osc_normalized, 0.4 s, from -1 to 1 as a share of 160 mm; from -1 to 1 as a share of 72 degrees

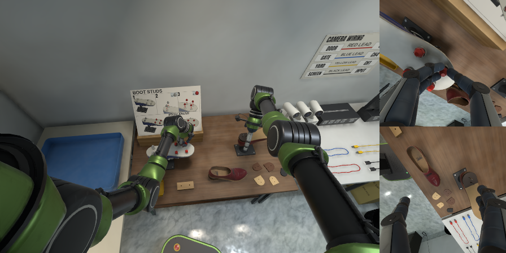R 673 -116 1089, 0 0 -100, 100 0 0, 126, tips 0 -75 146, 12 74 147, -12 74 147. L 622 199 965, -4 3 -100, 79 -61 -5, 6, tips 0 16 145, 12 -5 145, -12 -10 146. Base. Camera 108 21 1841, 58 17 -80, 28 -96 0

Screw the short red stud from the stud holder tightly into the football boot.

[0.003, -0.002, -0.002, 0.000, 0.000, 0.000, -1.00, 0.000, 0.000, 0.000, 0.000, 0.000, 0.000, 0.000, 0.000, 0.000, 0.010, 0.002, -0.001, 0.018, 0.007, -0.682, 1.00, 0.000, -0.025, -0.010, 0.000, 0.014, -0.005, 0.000, 0.016, -0.008, 0.000, 0.000, 0.000]
